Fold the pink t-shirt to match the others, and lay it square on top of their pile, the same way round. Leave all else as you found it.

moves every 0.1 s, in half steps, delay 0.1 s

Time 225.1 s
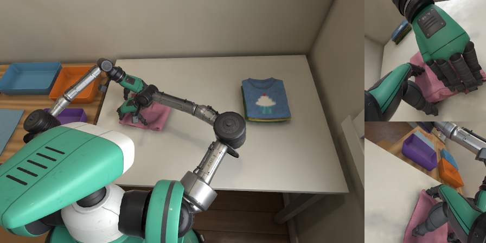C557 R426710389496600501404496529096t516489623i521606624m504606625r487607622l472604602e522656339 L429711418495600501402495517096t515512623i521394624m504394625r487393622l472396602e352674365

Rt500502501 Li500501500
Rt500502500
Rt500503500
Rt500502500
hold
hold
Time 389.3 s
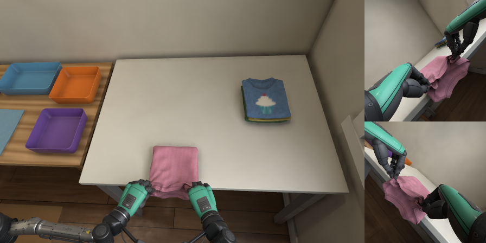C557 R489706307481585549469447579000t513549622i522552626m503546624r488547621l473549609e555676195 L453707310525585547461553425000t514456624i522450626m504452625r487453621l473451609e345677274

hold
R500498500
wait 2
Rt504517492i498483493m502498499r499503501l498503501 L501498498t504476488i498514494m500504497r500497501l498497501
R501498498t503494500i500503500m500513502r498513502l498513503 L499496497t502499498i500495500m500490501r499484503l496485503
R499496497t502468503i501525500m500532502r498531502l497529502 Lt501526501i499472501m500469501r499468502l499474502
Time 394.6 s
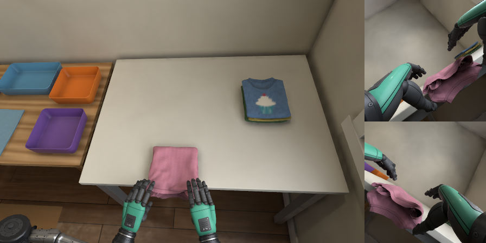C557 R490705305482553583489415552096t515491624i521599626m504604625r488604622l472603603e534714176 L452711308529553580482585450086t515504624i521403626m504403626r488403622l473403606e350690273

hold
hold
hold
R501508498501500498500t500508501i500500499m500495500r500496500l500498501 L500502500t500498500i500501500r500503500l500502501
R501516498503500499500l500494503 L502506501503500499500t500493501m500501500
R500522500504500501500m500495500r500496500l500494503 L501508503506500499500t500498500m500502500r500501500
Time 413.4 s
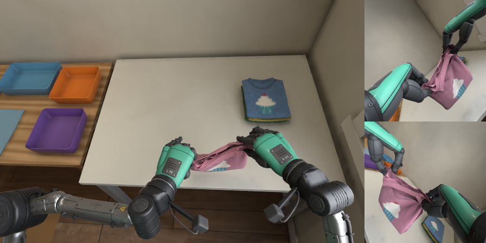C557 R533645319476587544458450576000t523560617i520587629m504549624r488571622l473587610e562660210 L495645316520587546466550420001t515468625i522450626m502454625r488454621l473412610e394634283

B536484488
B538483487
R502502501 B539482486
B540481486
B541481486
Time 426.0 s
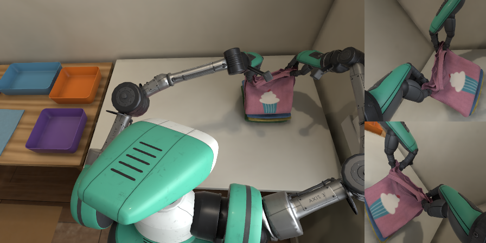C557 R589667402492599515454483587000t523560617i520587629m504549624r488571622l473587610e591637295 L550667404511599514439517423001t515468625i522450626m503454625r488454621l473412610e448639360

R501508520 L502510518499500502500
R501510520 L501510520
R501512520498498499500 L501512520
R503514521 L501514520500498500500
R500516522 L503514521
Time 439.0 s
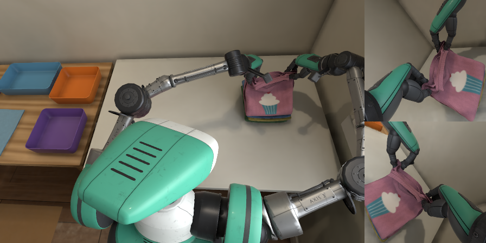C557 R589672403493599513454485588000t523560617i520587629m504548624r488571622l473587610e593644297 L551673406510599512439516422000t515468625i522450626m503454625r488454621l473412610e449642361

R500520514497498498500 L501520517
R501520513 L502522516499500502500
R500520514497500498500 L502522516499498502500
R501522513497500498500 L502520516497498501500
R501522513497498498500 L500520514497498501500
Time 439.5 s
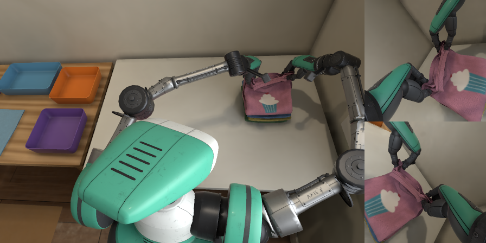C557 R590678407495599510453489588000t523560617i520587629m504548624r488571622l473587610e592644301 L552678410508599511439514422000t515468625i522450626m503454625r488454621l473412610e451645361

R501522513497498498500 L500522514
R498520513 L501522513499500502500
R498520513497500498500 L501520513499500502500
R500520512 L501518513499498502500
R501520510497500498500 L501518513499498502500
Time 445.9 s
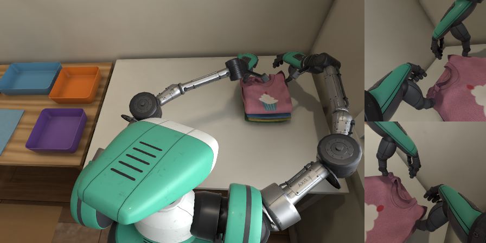C557 R587687425490597522459476588065t515507624i521587626m504587625r487587621l473586610e588649313 L554686426515596525452529417065t515493624i521413626m504414625r487413622l473414610e456654362

hold
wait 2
R500494500502500501500 L499494497
R501490498 L499490494503500499500
R502486497502500501500 L500484493
R502484497502500501500 L500484493504500498500
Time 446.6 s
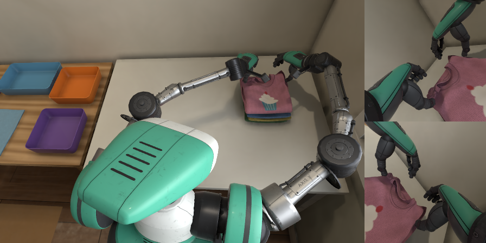C557 R587685425490597522460475588065t515507624i521587626m504587625r487587621l473586610e588649312 L554685426515595526452530418065t515493624i521413626m504414625r487413622l473414610e455653362

R502482497 L501484491
R504482498502500501500 L501488491504500498500
R506482494 L505490492
R507484493502500501500 L508492491503500499500
R508486491 L513492492503500499500
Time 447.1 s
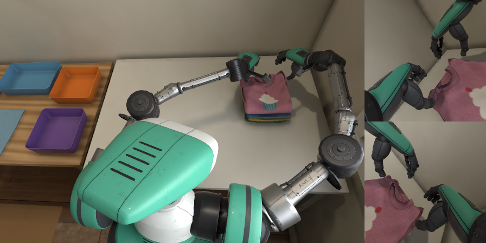C557 R588681424489597524460474588065t515507624i521587626m504587625r487587621l473586610e588648311 L555682424517594529452533419065t515493624i521413626m504414625r487413622l473414610e454652362

R511488490502500501500 L515492491
R512488489 L517494492501500498500
R512490489 L517494492502500497500
R509492489 L516498494
R508494491 L513498494503500499500
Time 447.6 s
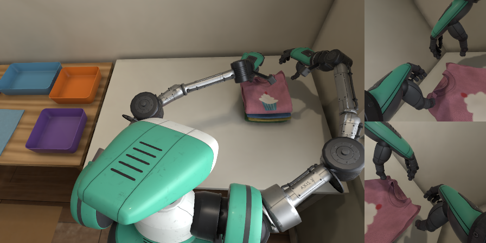C557 R591679422488596525460473588065t515507624i521587626m504587625r487587621l473586610e589648309 L559680422518594530453535419065t515493624i521413626m504414625r487413622l473414610e458652360

R506496494
L504498498
hold
hold
hold
hold
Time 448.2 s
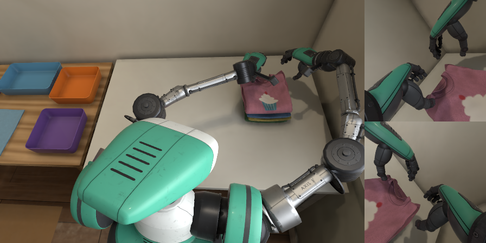C557 R592678421488596524460473588065t515507624i521587626m504587625r487587621l473586610e589648309 L561680422518593531453536419065t515493624i521413626m504414625r487413622l473414610e459652359

L499498502
L498498506501500498500
L499498509504500498500
L501498510
L501498510504500498500
R498500499503500499500 L501498510504500498500
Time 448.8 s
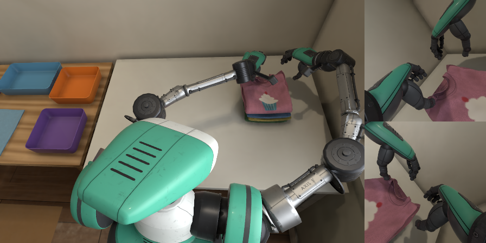C557 R592678421488596524460473588065t515507624i521587626m504587625r487587621l473586610e589648309 L561680424519592533453538420065t515493624i521413626m504414625r487413622l473414610e459653359

L498498513504500498500
R501498498500500500500 L501498513504500498500
R501498498 L501500513505500496500
L500500512505500496500
L498502513504500498500
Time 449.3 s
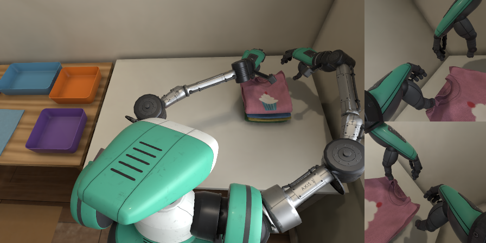C557 R592678421488596525460473587065t515507624i521587626m504587625r487587621l473586610e590648309 L561680427522591536454542422065t515493624i521413626m504414625r487413622l473414610e459654359

L498502513504500498500
L500504512505500496500
L500504512507500497500
L500504512
L500504512504500498500
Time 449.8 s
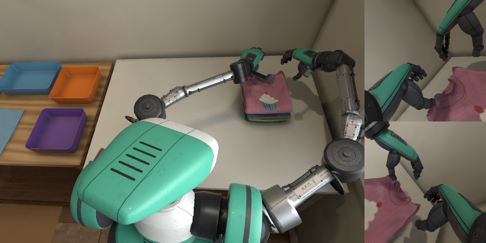C557 R592678421488596525460473587065t515507624i521587626m504587625r487587621l473586610e590648309 L561681431523589540455546423065t515493624i521413626m504414625r487413622l473414610e459655360

L502506508
L500508507
L500508507501500498500
L498508506
L499508504503500499500
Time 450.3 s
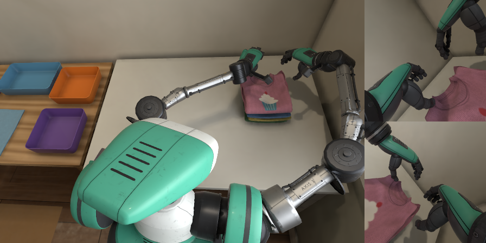C557 R592678421488596525460473587065t515507624i521587626m504587625r487587621l473586610e590648309 L561683433524588541456548424065t515493624i521413626m504414625r487413622l473414610e460657360

L499506504
hold
hold
hold
R498492499t500495501i500505500m500505500r500505500l499507498 L499490497t500505500i500494500m500494500r500494500l499493498
R498486499t500489501i500510500m500511500r500510500l499512496 L498482499t500511500i500489500m500489500r500488500l499491497
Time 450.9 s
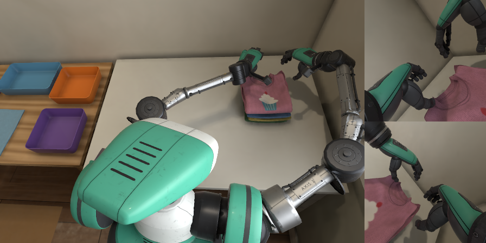C557 R592678421488596525460473587065t515507624i521587626m504587625r487587621l473586610e590648309 L561684434524587542456548425065t515493624i521413626m504414625r487413622l473414610e460657360

R498482499t500488501i500511501m500515500r500515500l499514494 L498476499t500514500i500486500m500485500r500488499l499488495
R499482497t500487498i500513499m500514500r500514500 L500474500t500514499m500486500r500489499l499487494
R499482497t500491498i500508498l500507497 L501474498i500493498r500493500
R499482497l499506497 L501474498r500495500
R498482496 L498474496r500497500
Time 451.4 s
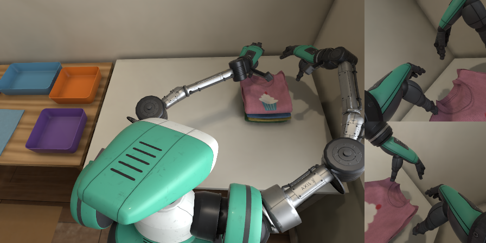C557 R592675421488596525460473587096t515490623i521603625m504605626r487606621l473600605e589647309 L561679434524587542456548425096t515511623i521398625m504395626r487397621l472398603e460656359

R499480494502500501500 L494474494497498501500
R499480490 L489474491496498502500
R499478487503502502500 L487474487496498502500
R499480483 L483476482496498502500
R499480480503502499500 L478476479
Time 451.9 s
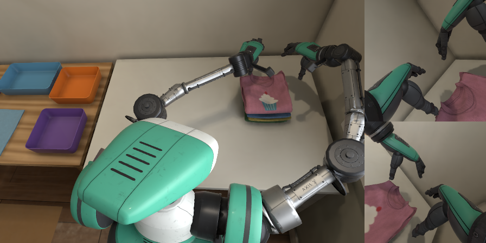C557 R592670419488596526461471587096t515488623i521602625m504606626r487607621l472604602e590645307 L559673432523589540456546423096t515512623i521398626m504394625r487394622l472396603e459652359

R497480479502502501500 L475476472496498502500
R496478476502502501500 L474476471496496502500
R498480475502502501500 L473476468496496502500
R499480473 L473478468496498502500
R498482475503502502500 L474480466496498502500
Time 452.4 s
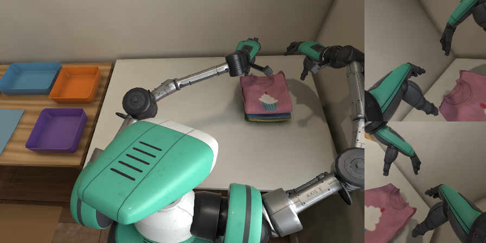C557 R591665414488595528462469587096t515488623i521602625m504606626r487607621l472604602e592644300 L553667425521590539457544421096t515512623i521398626m504394625r487394622l472396603e451648362

R496482476 L477480466496498502500
R498484475 L480480465496498502500
R498484475502502501500 L483480467496498502500
R498484475 L485482469
R498484477502502501500 L486482467499498502500
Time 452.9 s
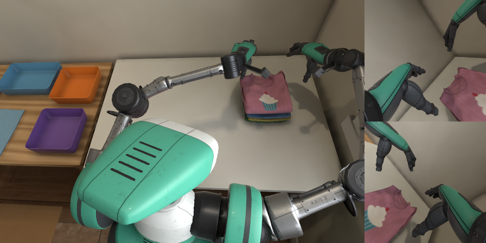C557 R591661407487594530464467587096t515488623i521602625m504606626r487607621l472604602e595645293 L548662417519591536458541419096t515512623i521398626m504394625r487394622l472396603e445644364

R498484477502502501500 L486484467499496502500
R496486476 L487484465e491482496
R498488475502502501500 L489484466497498501500e489480495
R498488475 L488484468497498501500
R499488476502502501500 L488486468
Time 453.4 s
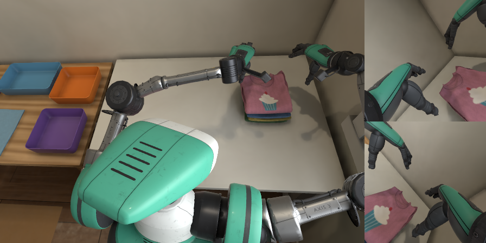C557 R590657401487594533466465587096t515488623i521602625m504606626r487607621l472604602e597646286 L544658408518592536460540417096t515512623i521398626m504394625r487394622l472396603e441639363

R496488476 L489488466499498502500
R498490477502502501500 L490490467
R497490479 L491490470499498502500
R499492480 L491490473
R497492479 L493490471497498501500
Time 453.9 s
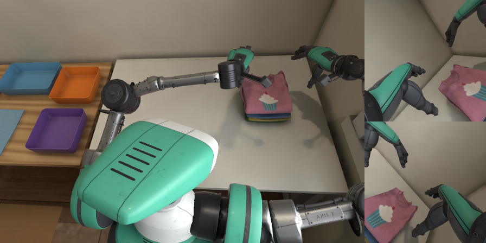C557 R590655395487593534468464587096t515488623i521602625m504606626r487607621l472604602e598649281 L542655400516592535461539417096t515512623i521398626m504394625r487394622l472396603e439637363

R499492480502502501500 L494492472
R498494482 L493494474
R498494484 L495494478
R497496486500500500500 L496494481499498502500e497488493
L499496487
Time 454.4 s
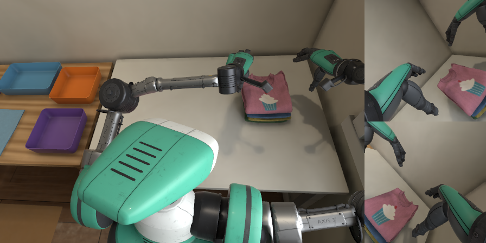C557 R589653391487593535469463587096t515488623i521602625m504606626r487607621l472604602e599651277 L540653393516593534462538416096t515512623i521398626m504394625r487394622l472396603e439635362

R501498496
hold
hold
hold
hold
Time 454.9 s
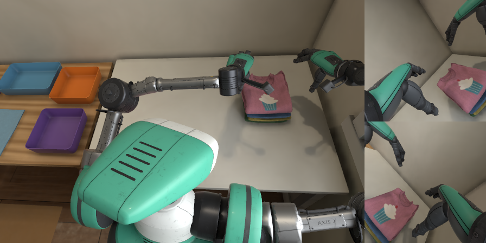C557 R589653390487593535469463587096t515488623i521602625m504606626r487607621l472604602e599651277 L540653392515593534462537415096t515512623i521398626m504394625r487394622l472396603e439634362

hold
hold
hold
hold
hold
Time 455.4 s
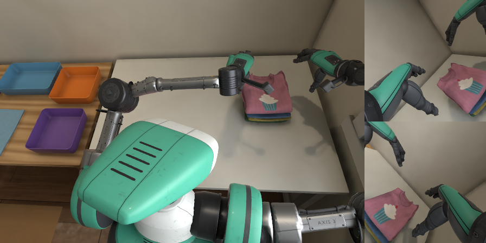C557 R589653390487593535469463587096t515488623i521602625m504606626r487607621l472604602e599651277 L540653392515593534462537415096t515512623i521398625m504394625r487394622l472396603e439634362

hold
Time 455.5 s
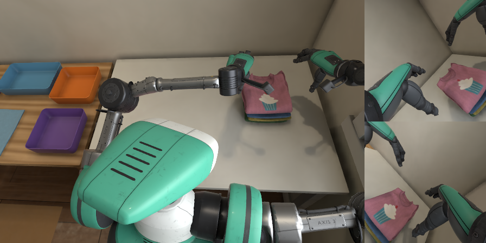C557 R589653390487593535469463587096t515488623i521602625m504606626r487607621l472604602e599651277 L540653392515593534462537415096t515512623i521398625m504394625r487394622l472396603e439634362

hold
hold
hold
hold
hold
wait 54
done
